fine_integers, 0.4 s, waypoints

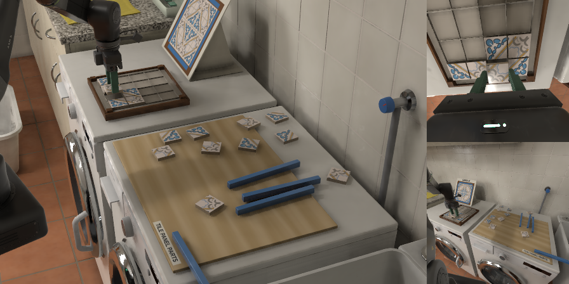R 565 279 63, 0 0 -100, -25 -97 0, 48. Base. Camera -176 -1273 928, 49 69 -54, 81 -59 -1
56550,27882,6274,-31114,4029,11,4800,0,0,0

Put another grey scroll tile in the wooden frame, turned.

56570,27897,4658,-31115,4030,17,3991,0,-1,0
